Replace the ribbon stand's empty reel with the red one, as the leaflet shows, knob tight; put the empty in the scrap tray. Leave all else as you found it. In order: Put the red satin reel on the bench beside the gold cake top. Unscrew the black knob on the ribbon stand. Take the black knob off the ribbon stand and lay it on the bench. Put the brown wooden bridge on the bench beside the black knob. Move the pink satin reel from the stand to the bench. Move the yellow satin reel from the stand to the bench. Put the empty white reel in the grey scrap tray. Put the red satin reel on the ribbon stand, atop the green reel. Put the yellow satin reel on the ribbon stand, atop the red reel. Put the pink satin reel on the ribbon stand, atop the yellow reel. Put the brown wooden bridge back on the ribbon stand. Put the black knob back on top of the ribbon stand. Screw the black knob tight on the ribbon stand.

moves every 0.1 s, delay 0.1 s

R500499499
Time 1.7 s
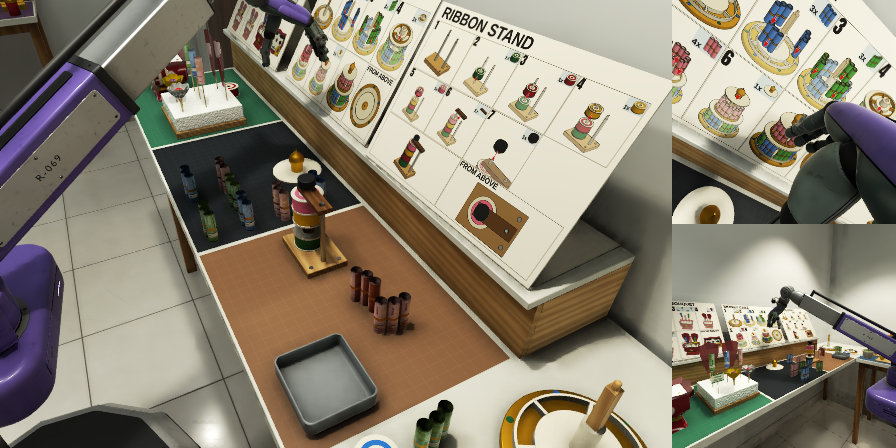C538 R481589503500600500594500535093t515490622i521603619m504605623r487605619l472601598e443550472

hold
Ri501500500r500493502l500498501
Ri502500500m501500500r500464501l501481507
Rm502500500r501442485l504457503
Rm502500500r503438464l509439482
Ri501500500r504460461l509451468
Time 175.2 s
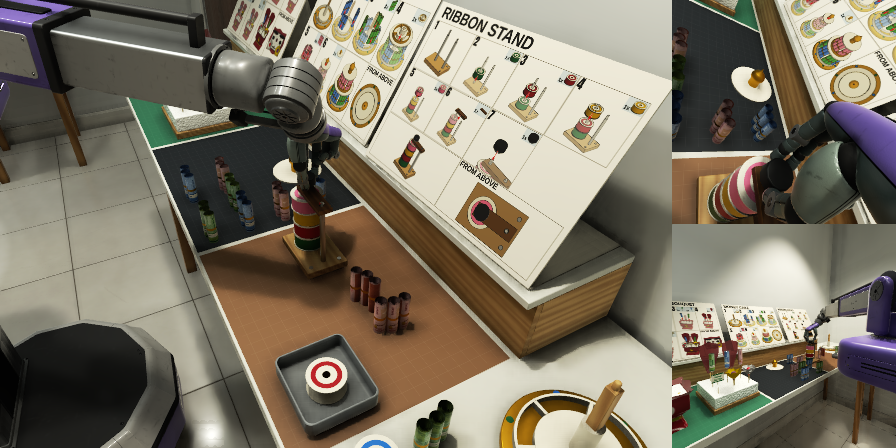C538 R490616431499600500529500596025t514527622i524566623m506566622r492530574l484531564e462564410

R499499500499561499500r500499496l500499496
R498499500499561499500r500499496
R499499501499560499500r500499496
R499499501499559499500r500499496l500501499
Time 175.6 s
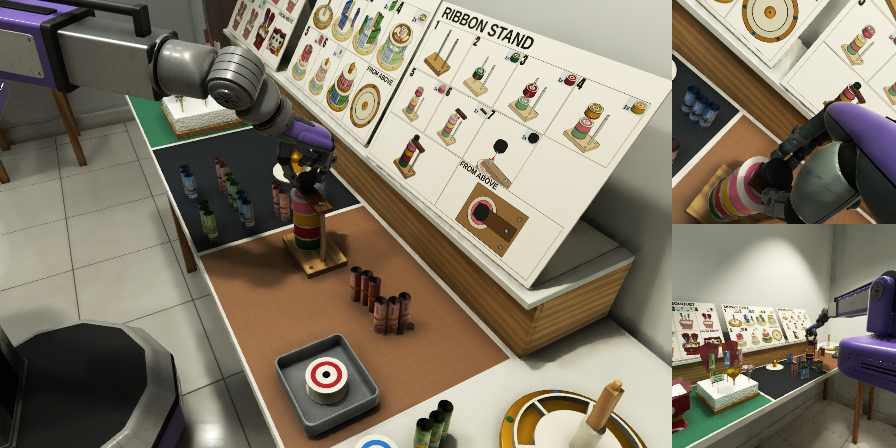C538 R490616430498600501591501542025t514527622i524566623m506566622r492529569l484530560e443563421

R499499501499558499500
R499498501499558499500
R500498501498558500500t504518494r500500497l500501499
R500499501498559500500
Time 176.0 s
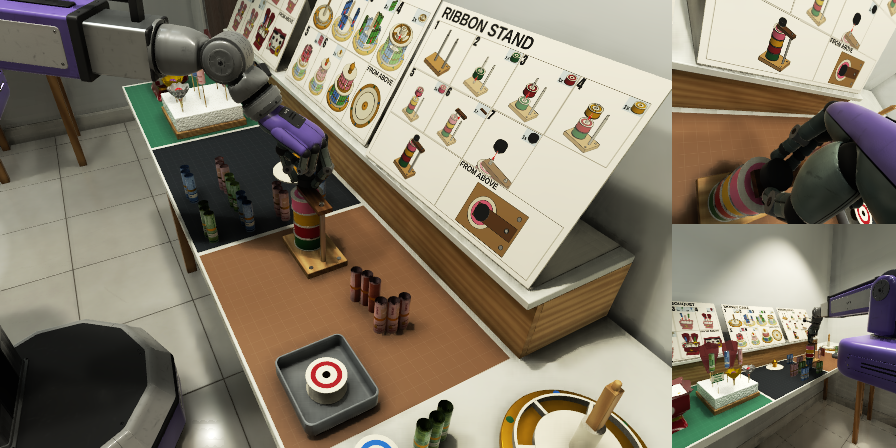C538 R490616431499600502593501463025t514527622i524567623m506567623r492528566l483531558e438563439

R500499501498561500500
R500499500499562500500
R501499500499561501500
R501499500499561501500
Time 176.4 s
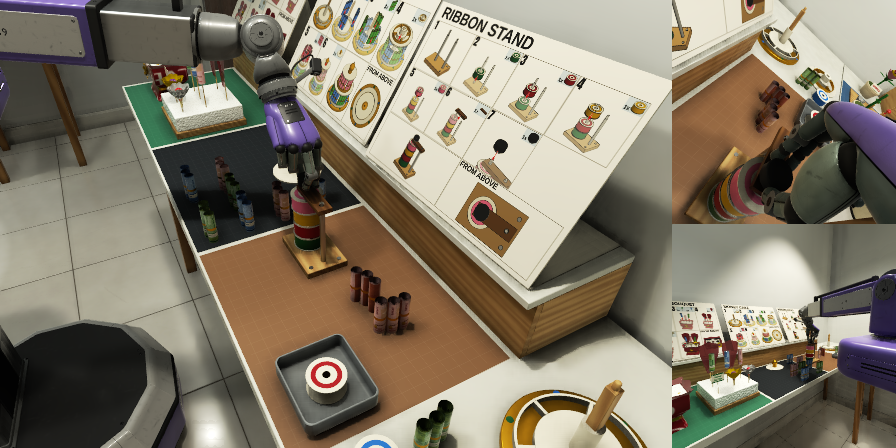C538 R490616431501600502537501407025t514527622i524567623m506566623r492528564l483531557e451563453

R501499500499561501500
R501499500500562501500
R501498500500556502500
R501498499500535502500
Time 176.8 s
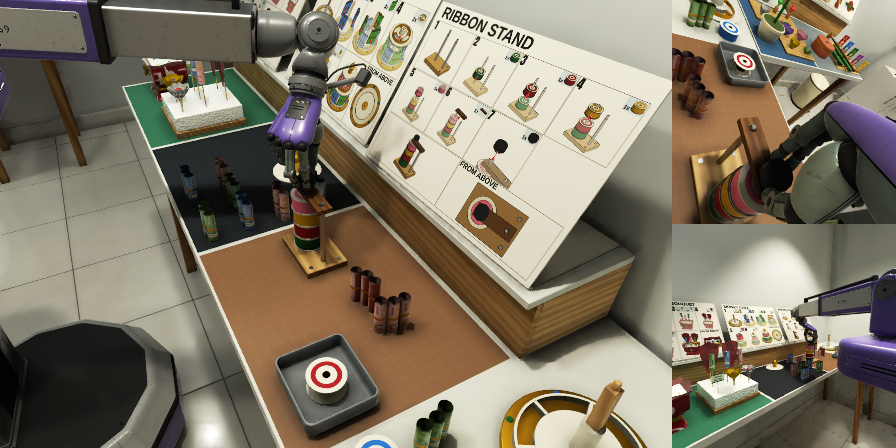C538 R490616431502600500455501411025t514527622i524567623m506566623r492528564l483531557e473564456

R501498499500514502500
R500498500500503501500
Rt506518494r499501499
Rm499492497
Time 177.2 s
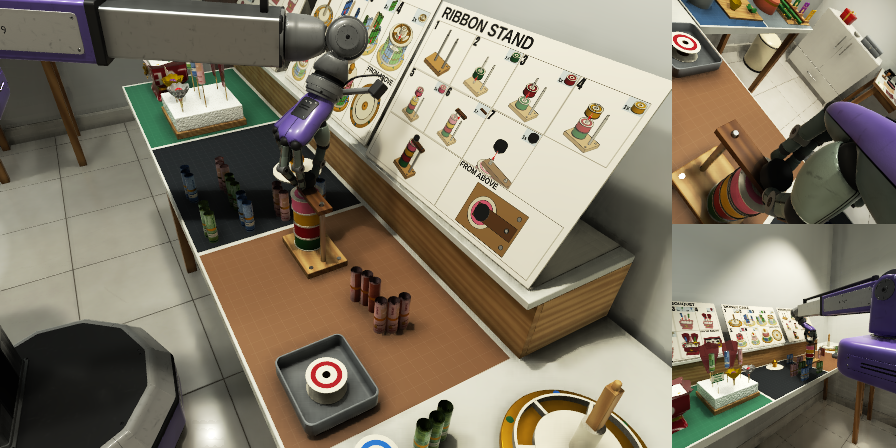C538 R490616431500600500430500429025t514527622i524567623m506567623r492528564l483531557e482564453

Rt502509498i499495499m500496499r500500499
R500499499500499500500t499500500i500499500m501500500r500499500
Rt499499500i500501500m501501500
R500499499500498500500m500501500
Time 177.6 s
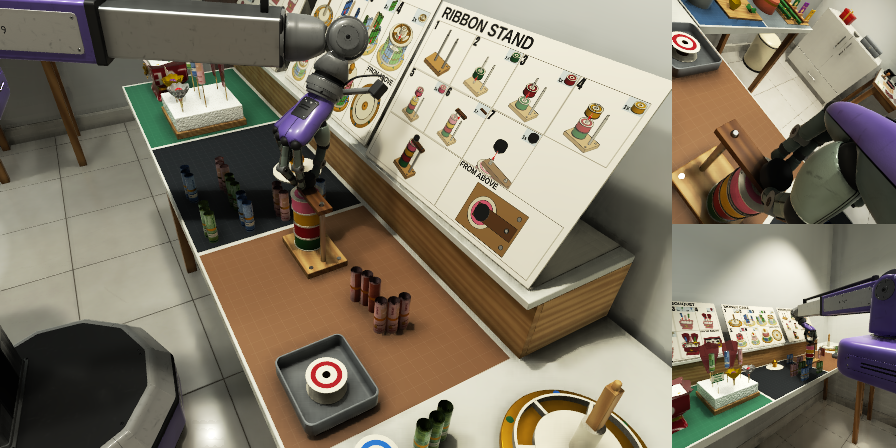C538 R490616431500600500430500429026t514527622i524568623m506567623r492528564l483531557e482564453

R500499499500494500500t500499500i500501500m500501500
R499500500500488500500i500501500m500501500
R499500500500475500500t500495500i500505500m500505500r500501501l500500502
R499499500500458499500t501494500i500507500m500507500r500501505
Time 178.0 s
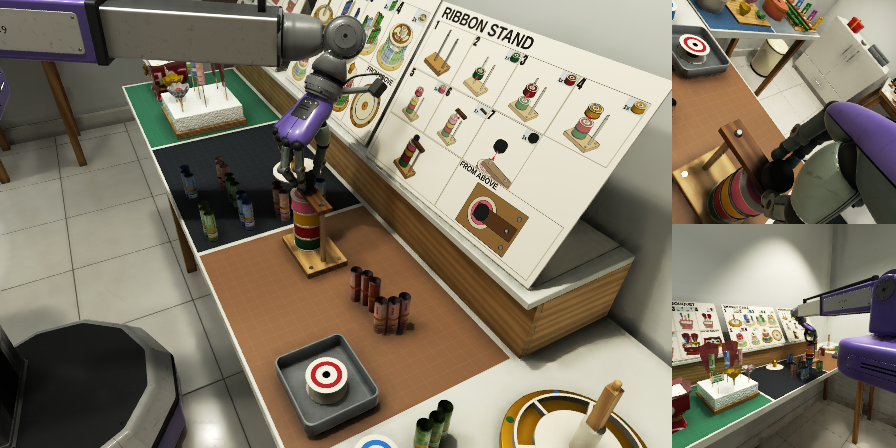C538 R490616431500600500436500423029t514525622i524569623m507569623r492527565l483531557e480564454

R499499500500446499500t501496500m500505500r500501506l500500506
R498499500500442500500i500502500r499502509l500501510
R499499500500440500500r499502508l500501507
R499498500500440499500r499502505l499501505
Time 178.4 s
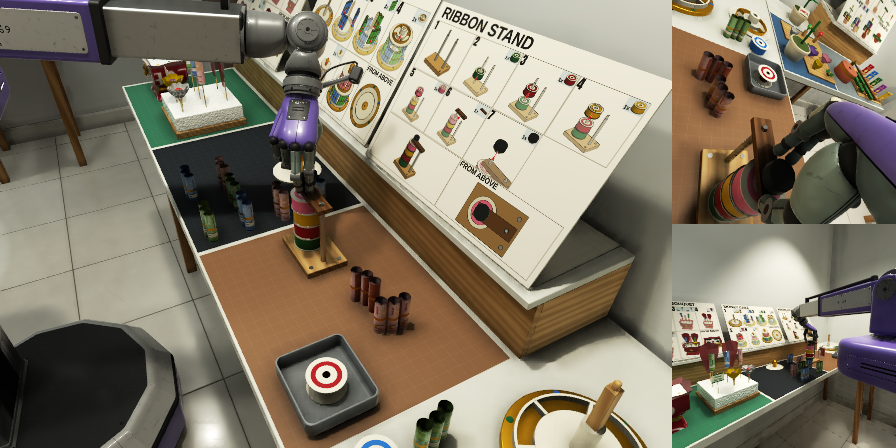C538 R490616431499600501496501400040t515520622i524575623m507575623r492529571l483531562e463564457

R498498499500441498500r500501502
R498499499500441498500r500501502l500500504
R498499500500442499500
R499499499501442499500
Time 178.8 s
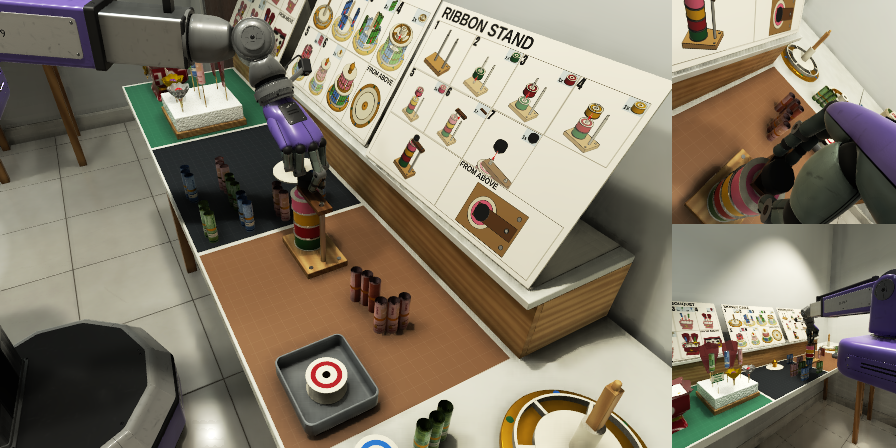C538 R490616431499600500570501428040t515520622i524575623m507575623r491531577l482532568e444563448

R499499499501443499500
R499499498501444498500
R500499499501444499500
R500499499502443499500
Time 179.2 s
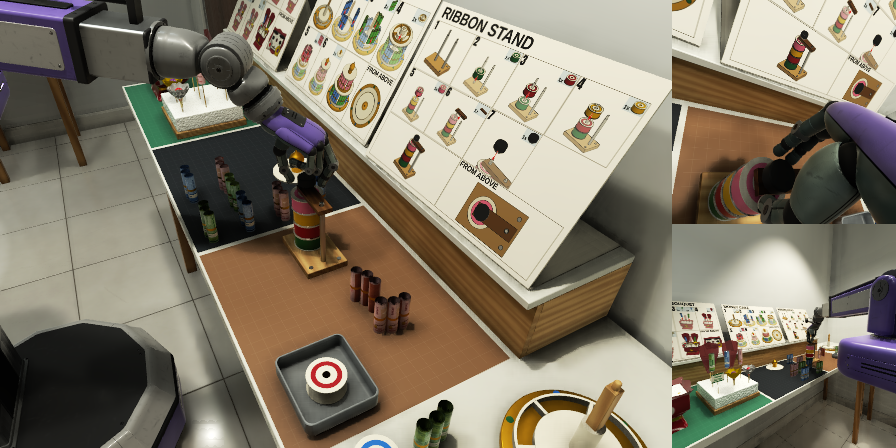C538 R490616431499600499600501499040t515520622i524575623m507575623r491531578l482532570e438563432

R501499499502441500500
R500499499502441500500
R500498499502441500500
R500498499502441500500
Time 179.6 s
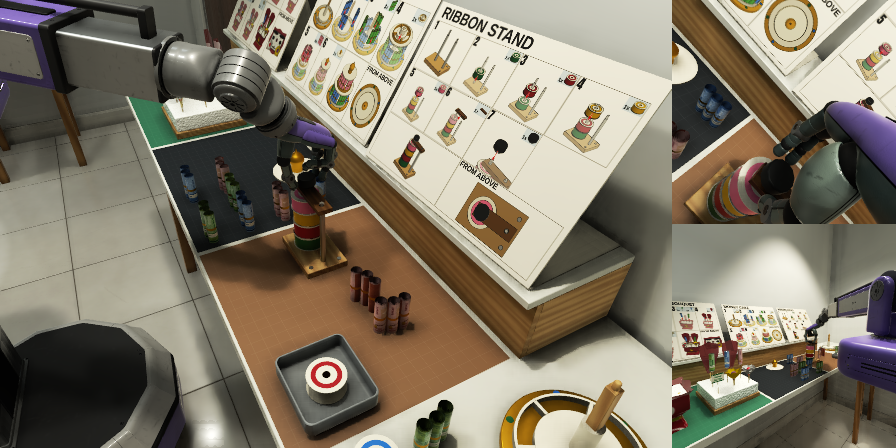C538 R490616431500600499571501571040t515520622i524575623m507575623r491531578l482532570e449563416

R500499499501441501500
R500499499501441501500
R500499499501441501500
R500498499500441501500
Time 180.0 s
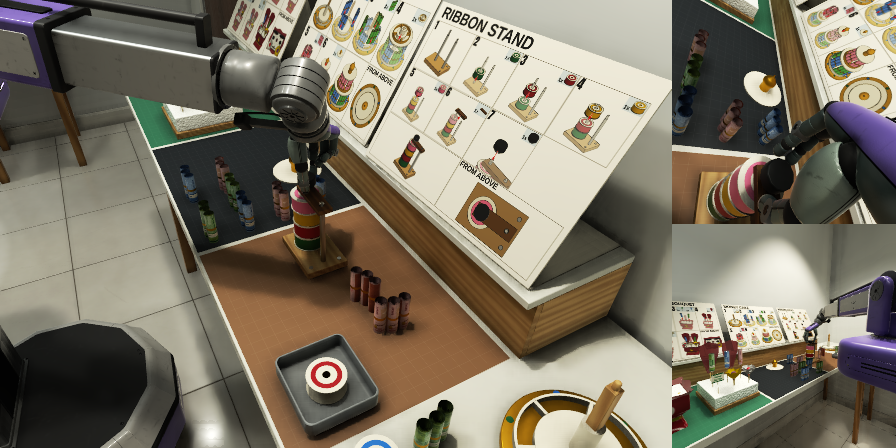C538 R490616431501600499498501600040t515520622i524575623m507575623r491531578l482532570e470564410

R500498500500451502500
R499498501500473502500
R499499501500490502500
hold
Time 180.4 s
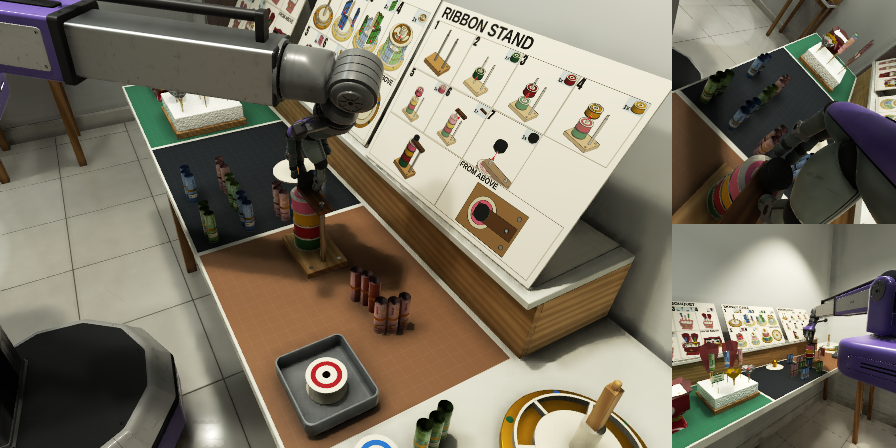C538 R491616431500600500439500579040t515520622i524575623m507575623r491531578l482532570e485564416

hold
Rt500502500i500494500m500498500
Rt500506500i500491500m500494500
Ri500491500
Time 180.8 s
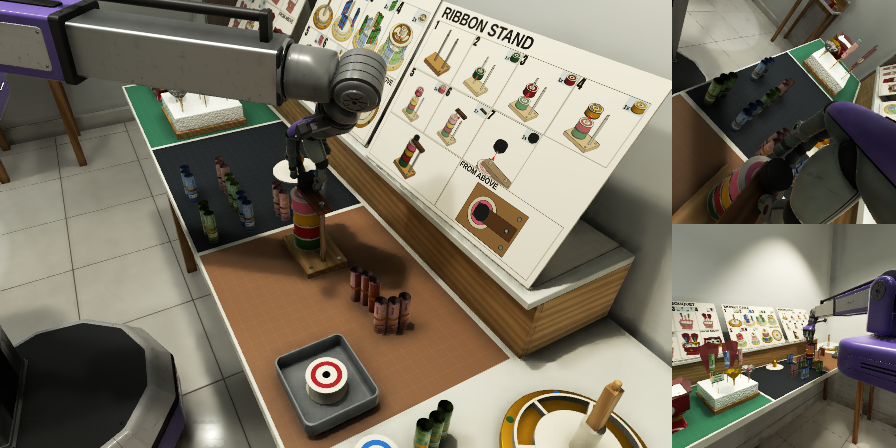C538 R491616431499600500437500578039t515520622i524574623m507575623r491531578l482532570e486564416

Rt500505500i500491499m500494500
R499499499t500505500i500496500m500494500
Rt500500499m500494500
R499499499500503499500t500503499i499495499m500498499
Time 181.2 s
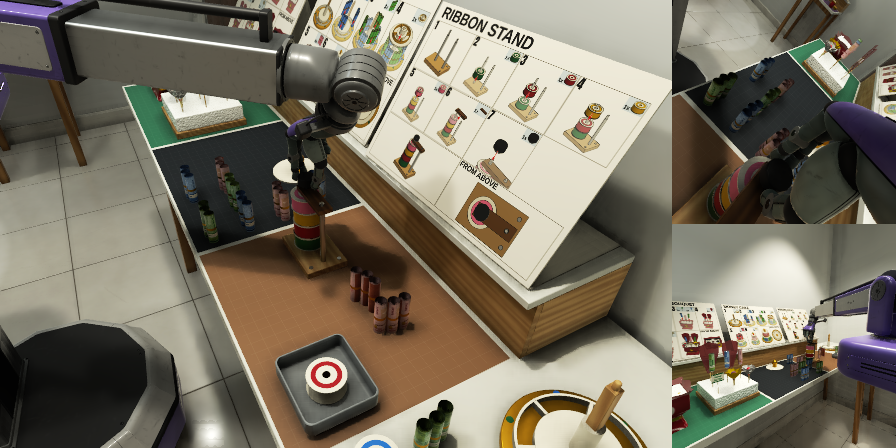C538 R490616431499600500437500578028t515525623i525567623m507568623r491531578l482532570e486564416

R499499499500521499500t501510497i498491499m500495498r500499497l500500499
R499499499500543500500t502518495i498488498m499492497r500499496l501499497
R499499499500557500500t503520494i498487497m499491496r500499496l502499496
R499499500500561499500t503518494i498487497r500499496l502500496
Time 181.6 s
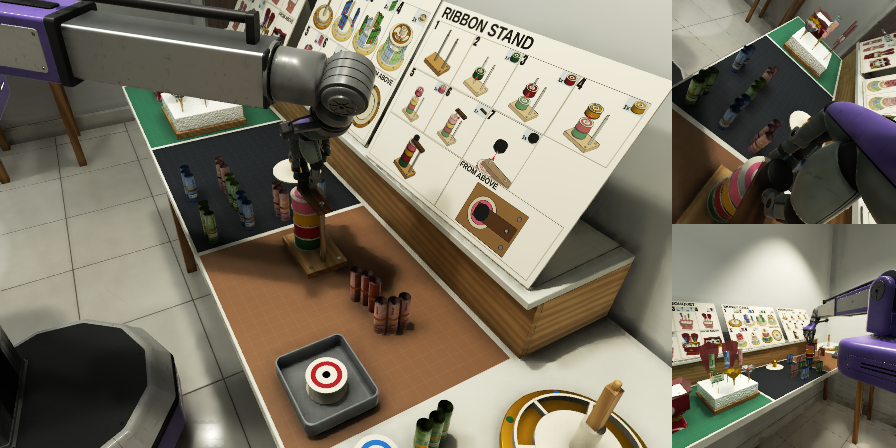C538 R490616431499600500461500592025t514526622i524566623m506567623r491531577l482532568e480564412

R499499499500561499500t504518494r500499496l502500496
R499498499500561499500m500492497r500499496l501499496
R499498499500561499500r500499496l501499496
R499498500500562499500r500499496l500499496
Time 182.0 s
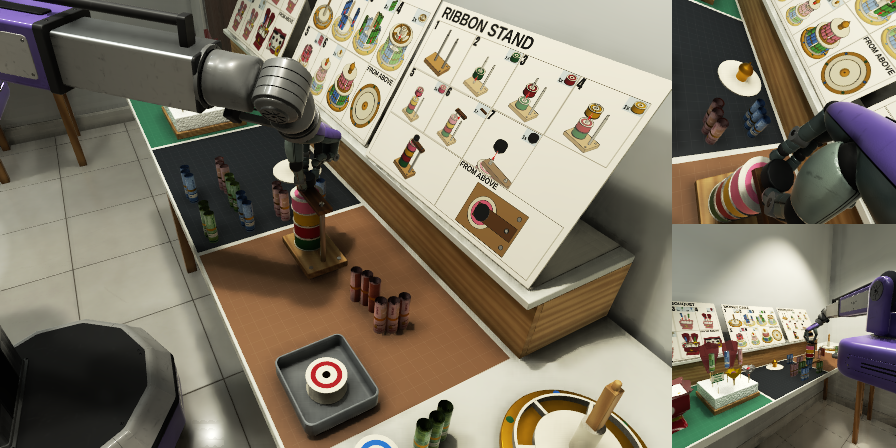C538 R490616431498600500541501591024t514527622i525566623m506566622r491529573l484531563e459564411

R499499500500561499500r500499496
R499499500499561499500r500499496l500500498
R499498500499561499500r500499496
R499498500499559498500
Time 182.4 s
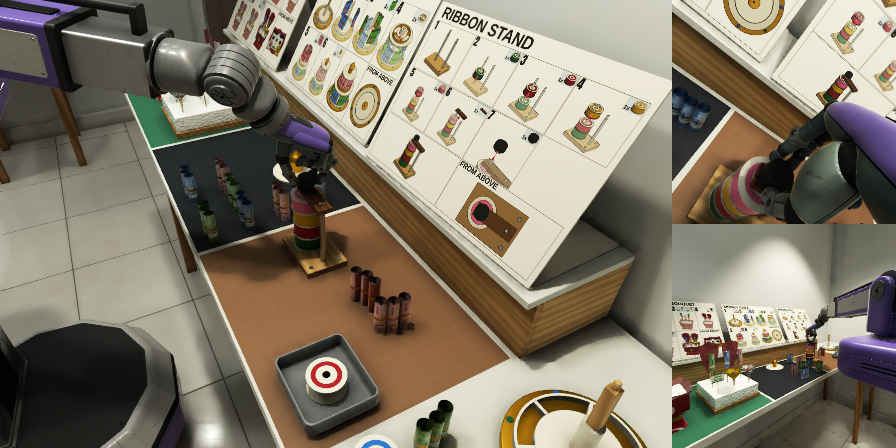C538 R490616431498600501595502530024t515527622i525566623m506566622r492528569l484530559e441563424

R499499501499558499500i497487497r500500497l500501499
R500499501498558499500
R500498500498559500500
R500498500498560500500r500501497
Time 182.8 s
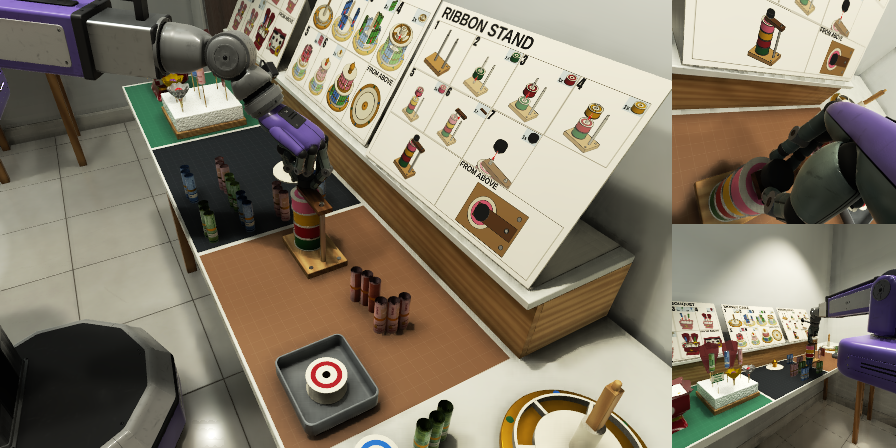C538 R490616431499600502588502453024t514527622i525566623m506566622r492528566l483531557e439563441

R500499500499561500500
R500499500499561500500
R500498500499561500500
R500498500499562501500
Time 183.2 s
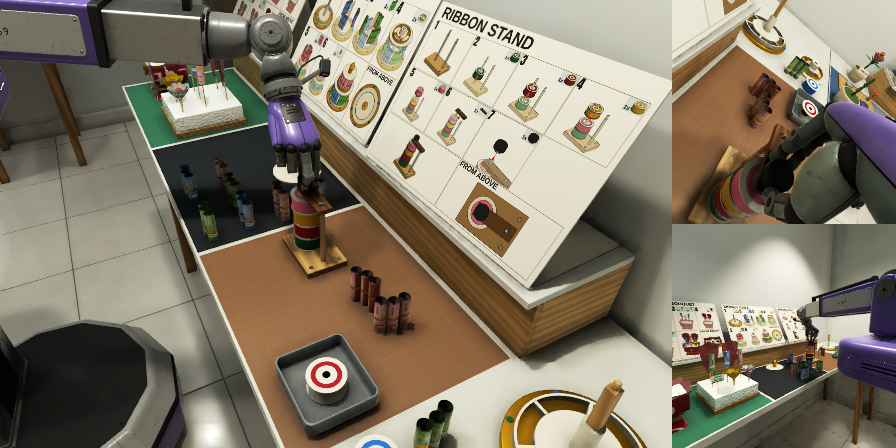C538 R490616431501600501525501403024t514527622i525566623m506566622r492529565l483531556e454563455

R500499500499561501500
R500499500500560501500
R500498500500545501500
R500498500500523502500
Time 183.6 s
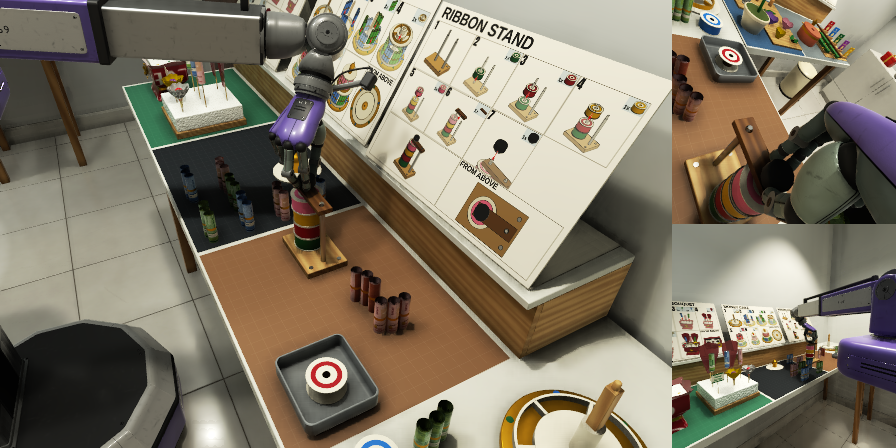C538 R490616431502600500445501416024t514527622i525566623m506566623r492529565l483531556e476564455

hold
hold
Rt503513496i498489498m500494498
Rt501506498i499495499m500497499r500500499
R500499500500499500500t500499500i499500500m500501500r500499500l500500499
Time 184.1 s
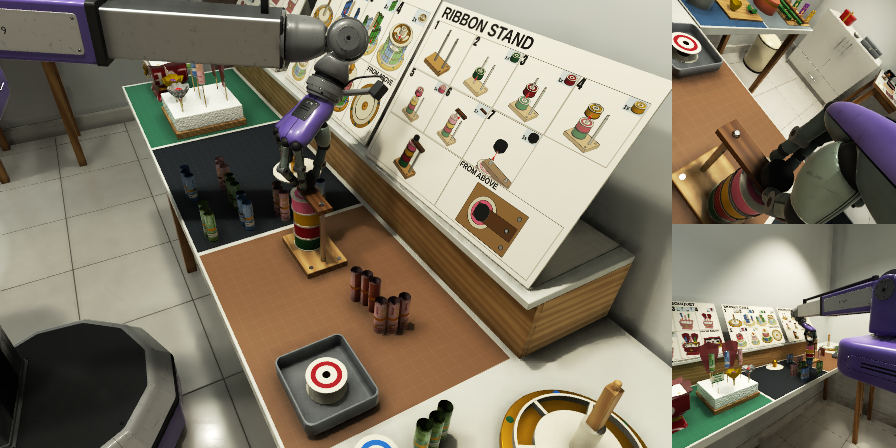C538 R490616431500600499430500429025t514527622i525566623m506567623r492529565l483531556e482564453

R500499500500497500500i500501500r499500500l500500499
R500499500500492500500i500501500m500501500r500500499l500500501
R499499500501484499500t500499500i500501500r500501500l500500501
R499499500501468499500t500498500i500501500m500501500
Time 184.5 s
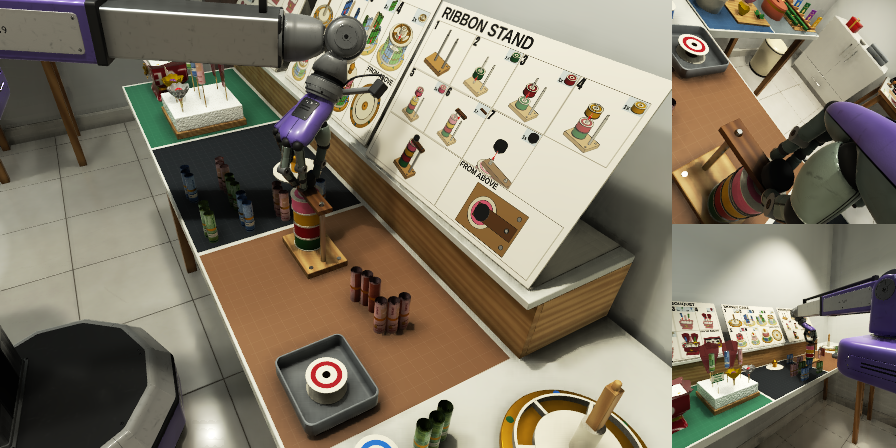C538 R490616431500600500435500424028t514526622i525568624m505569623r492528565l483531556e481564453

R499499500500452500500t500494500i500508500m500505500r500500502l500500502
R499499499499443500500i500513499m501508499r500500503l500500504
R498499499499441499500t501496500i499507499m501506500r500499506l500500509
R498499500500441499500i499501499m501502500r499502508l500501510
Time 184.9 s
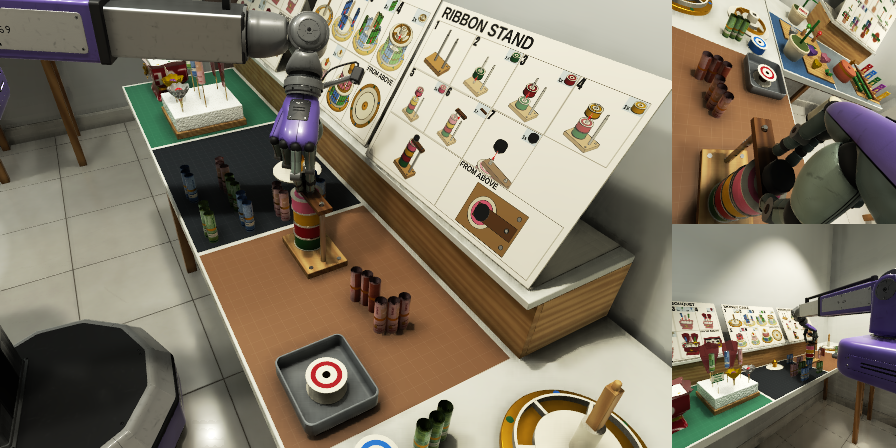C538 R490616431499600500495500400041t514521622i525578624m506575623r492529568l483531559e466564457

R498499500500441499500i499497499l500501506
R499499500500441499500m500499500r500502505l500501504
R499499499501441499500i500499500r500501503
R498499499501442499500l500501502
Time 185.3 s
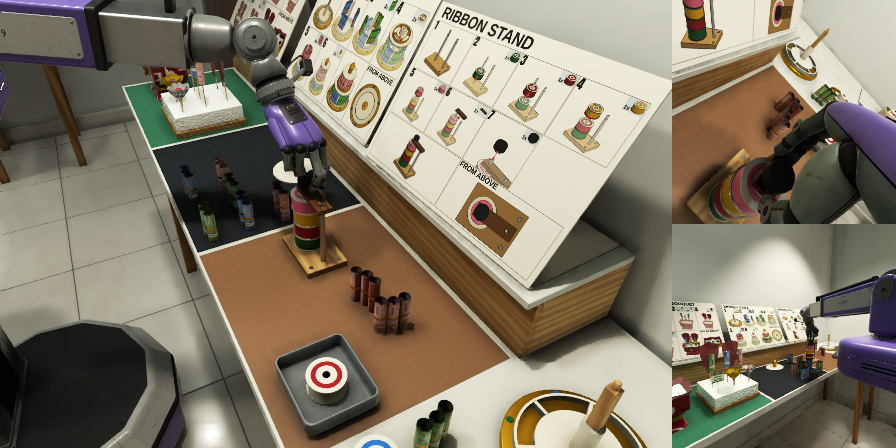C538 R490616431499600500569501427041t515520622i524576623m507576623r491530576l482532567e446563450

R498499498501443498500l500501504
R499499498501444498500r500501501l500501502
R500499498501445499500l500500502
R500499498501443499500
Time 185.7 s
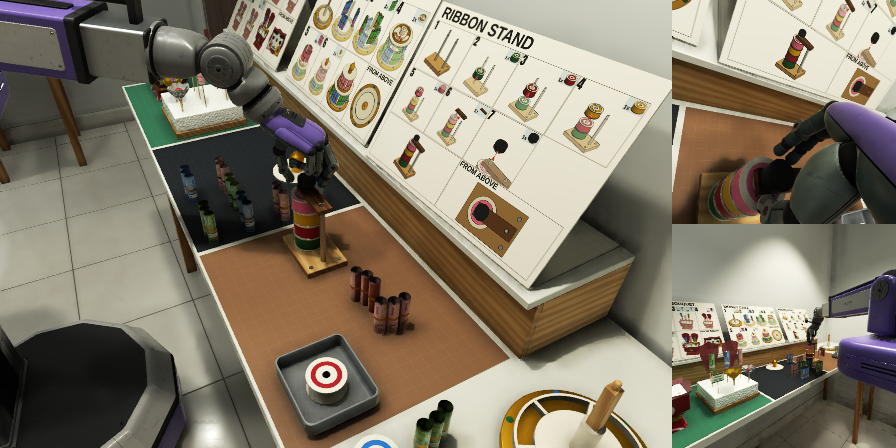C538 R490616431499600499600501497041t515520622i524575623m506576623r491531578l482533570e438563434

R500499499502442499500
R500499499502441500500l500500501
R500499499502441500500
R500499499502441500500
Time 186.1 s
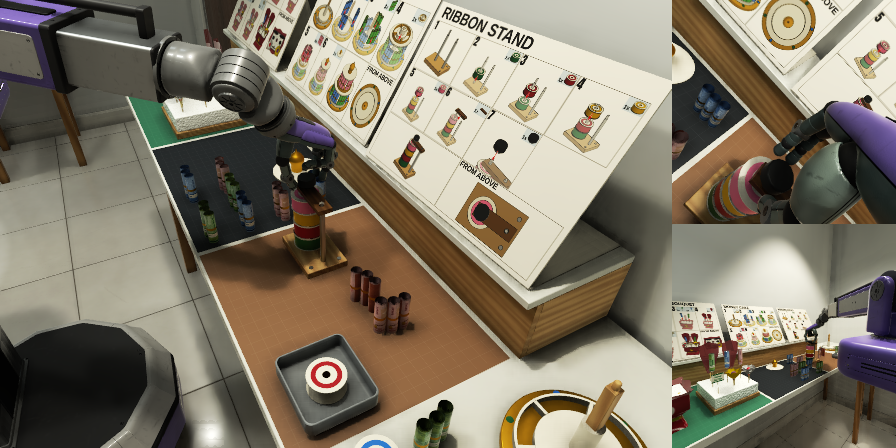C538 R490616431500600499572501569041t515520622i524575623m506576623r491532578l482532570e446563418

R500499500502441501500
R500499500501441501500
R500499499500441501500
R500499499500440501500
